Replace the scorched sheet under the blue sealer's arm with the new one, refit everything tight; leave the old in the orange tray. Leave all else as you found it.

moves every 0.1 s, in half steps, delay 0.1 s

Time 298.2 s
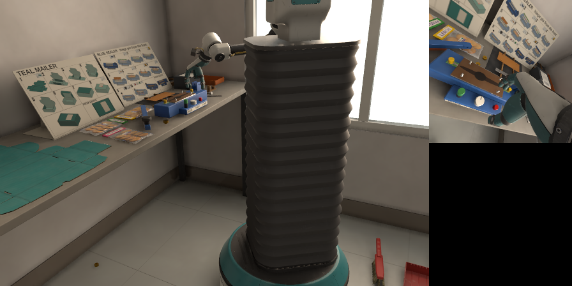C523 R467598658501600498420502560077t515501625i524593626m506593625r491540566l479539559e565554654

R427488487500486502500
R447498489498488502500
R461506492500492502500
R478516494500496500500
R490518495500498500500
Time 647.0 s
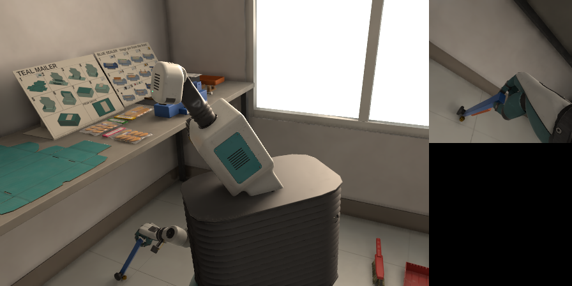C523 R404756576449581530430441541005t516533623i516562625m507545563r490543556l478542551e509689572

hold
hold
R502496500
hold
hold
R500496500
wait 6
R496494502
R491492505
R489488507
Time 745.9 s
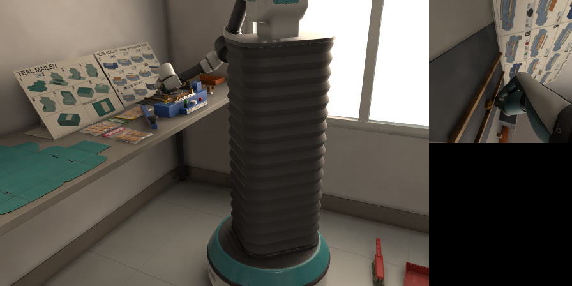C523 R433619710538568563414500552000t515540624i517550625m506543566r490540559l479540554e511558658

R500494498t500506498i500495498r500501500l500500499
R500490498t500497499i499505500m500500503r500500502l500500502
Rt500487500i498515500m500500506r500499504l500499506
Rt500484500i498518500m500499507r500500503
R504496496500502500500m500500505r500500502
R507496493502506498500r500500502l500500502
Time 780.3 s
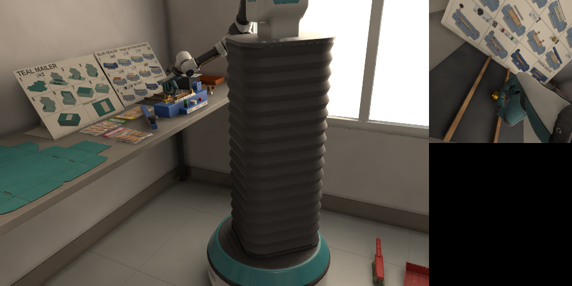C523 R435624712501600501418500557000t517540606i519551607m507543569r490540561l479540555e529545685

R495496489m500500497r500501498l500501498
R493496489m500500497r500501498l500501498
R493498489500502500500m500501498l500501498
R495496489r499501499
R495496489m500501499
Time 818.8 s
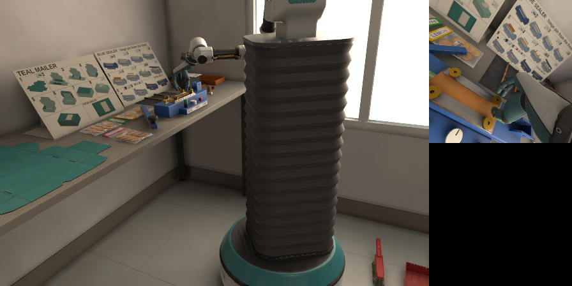C523 R455605674501600501405501532031t515523624i524569625m506569625r490540566l479539560e559553671

R500498498498402500500
R500496498498410500500
R500498500498416500500
R500496500500416500500
R498496500500416500500
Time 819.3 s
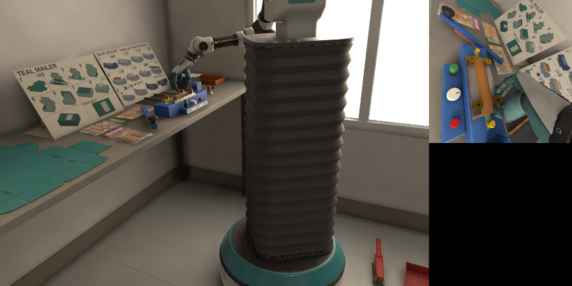C523 R455605674501600501411501455030t515524624i524569625m506569625r490540566l479539560e553540686

R498496498498416500500
R498496498498412500500
R500496496498402500500
R500494496498394500500t500505500i500496500m500495500
R500494496498388500500
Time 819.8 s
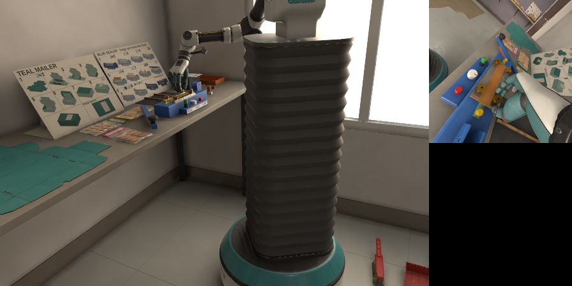C523 R455605674500600502467501406030t515524624i524569625m506569625r490540566l479539560e534542681

R501494494498404498500t500503500i500499500m500498500
R501494492498444498500t501515495i499493498m500493497r500501498l500500498
Rt503525491i498488496m499488495r500500497l501500497
Rt503524491i499488496
Rt501514495i499494498m500494498r500500497l501501497
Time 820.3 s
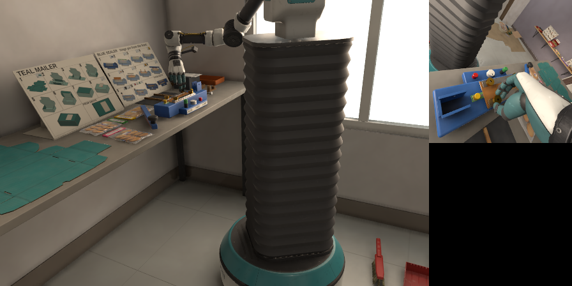C523 R455605674499600500519500402014t515534623i523563624m506562624r490540564l479539558e520543672

R502496496500504500500t501514496i499494499r500500497
R502502496500538500500t501508498i499497500m500495498l500500498
R502502498500580500500t501509497r500501498l500500498
R502502498500606500500t502510496i500497499m500494497
R502504498500612500500t502511496i500496499r499501498l500501498
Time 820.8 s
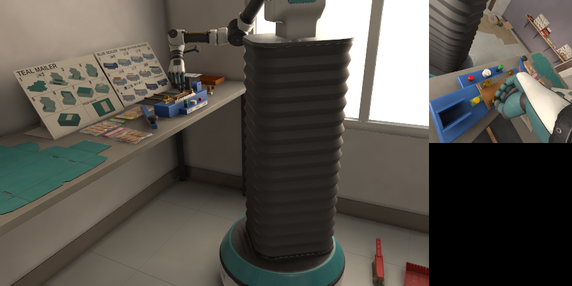C523 R455604674500600501485501401007t515539622i523559624m506561624r491541560l479540554e534542681

R502504498500604500500r499501498
R502504498500592502500t502509497m500494498r499501498l500501498
R500504498500584502500t502507497i499498499m500495498r500501498
R500504498500582502500t502505498i499500500m499496499r500501498
R500502498500582502500t502503499i499501500m499497499l500501499
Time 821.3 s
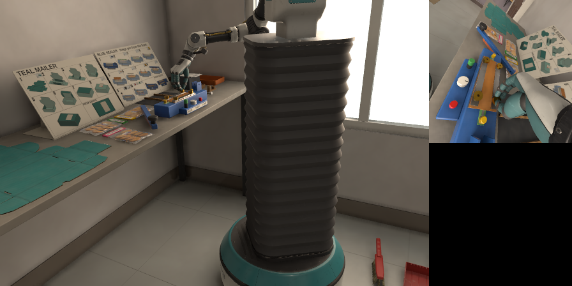C523 R455604673501600501417501444006t514539622i523558623m506562624r490542557l478541552e553540687

R500502500500586500500r500501499
R500502500500590500500t502504499
R500504498502594500500t502506498i500499500m500497499
R498504498502602500500t502507498i500498500
R498504500502610498500
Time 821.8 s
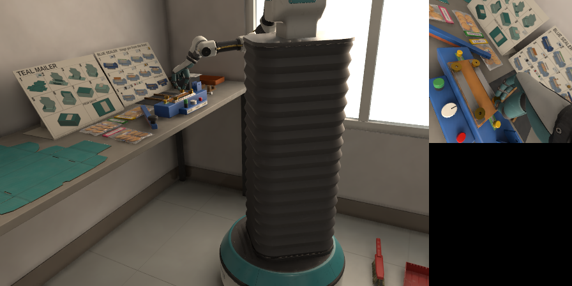C523 R455604673500600500401500516006t515539622i523559623m506561624r490543556l478542551e559553671

R498504500500616498500
R500504500502618498500t502505498i499500500
R500504498502616498500t502503498i499501500m500499499
R500504498502616498500t501502499i500502501m501500500
R500504498500616498500t501501500i500503501m501501500r500500501l501499501
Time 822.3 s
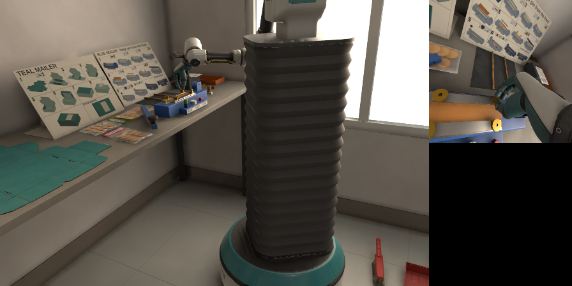C523 R455604674500600499458501591006t515538622i523558623m505560623r490543556l478542551e544564646

R500504498500610498500t501495502i501506502m501505501r500497503l501498503
R500504498500544498500t501488502i501511502m500509501r500497506l501497506
R502504498502460498500t501486502i501511502m500508501r500498508l501498506
R504504498500404498500t502484503m500505501l500499505
R504504496500388498500t502484503m500502501
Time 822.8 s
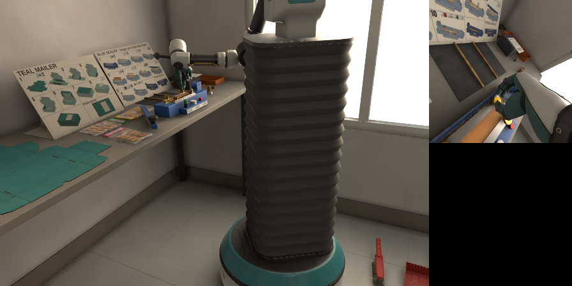C523 R454604674500600500489500599019t515534622i524568625m506568625r490540563l479539557e540563644

R504504496500384500500t500485503r500500502
R500496498500384502500t500497500l500500501
R500496496500384502500t499503500
R500496496500384502500t499505499
R500496496500388502500
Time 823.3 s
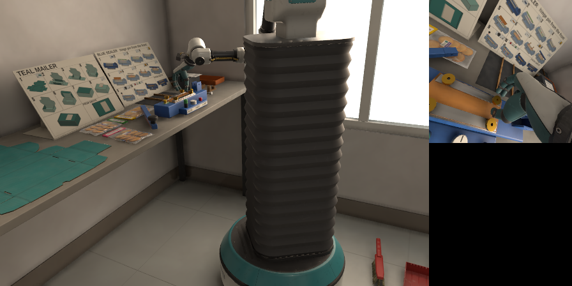C523 R455605674501600500411501546033t515521625i524569625m506569625r490540566l479539560e558556666

R500494498500396502500
R500494498500404500500t500501500
R498496498498410500500
R498496498498416500500
R498496500498418500500
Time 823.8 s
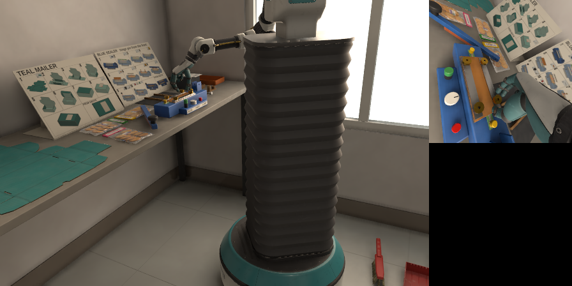C523 R455605673501600501407501465030t515524624i524569625m506569625r490540566l479539560e554542685

R498494500498416500500
R498494498498416502500
R498494496498410502500
R500496496498400500500t500501500m500498500
R498494498498392500500t500505500i500496500m500495500
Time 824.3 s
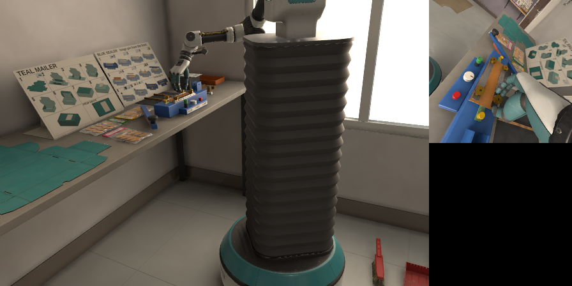C523 R455605674500600501454501411030t515524624i524569625m506569625r490540566l479539560e538541683

R498494496500388500500m500495500
R499494494500440500500t500505500i500496500m500495500
R500494496500524498500t500504500i500496500m500499500
R506496501500586498500t500505499i500498500m500497499
R508496501500608500500t502517495i499492498m499491497r500501498l500501498
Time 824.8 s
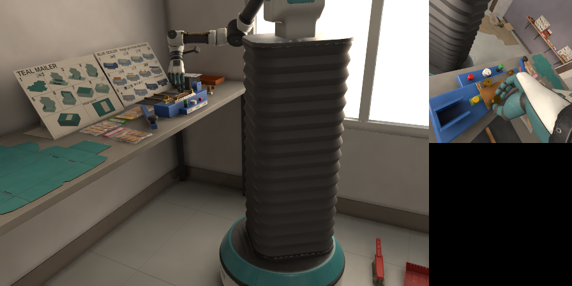C523 R454605673500600501490501401019t515530624i524564625m506564625r490540566l479539560e532542680

R504496498500606502500t503526490i498488496m499487494r500500497l501500497
R500496496500598502500t504522492l501501497
R500496496498590502500t503517494m500489495r500500497l501501497
R500496496498586502500t503514495i498490497m500490496r500500497
R498496496500584502500t503513496i499491497m500491497r500500497l500500498
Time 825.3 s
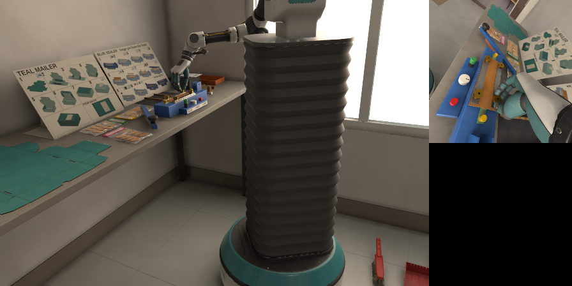C523 R455605674501600501419501441013t514534623i524563625m506562625r490540562l479540556e552540687

R498496496500584502500t502511497i499492498m500493498r500500497l500500498
R498498496500588502500t502510497i499493498m500494498l500500498
R498498496502592502500t501509497i499495499m500495498r500501497l500501498
R498498496502602500500t501507498i499496499m500496498l500501498
R498498498502610500500t501505499i499497500m500497499
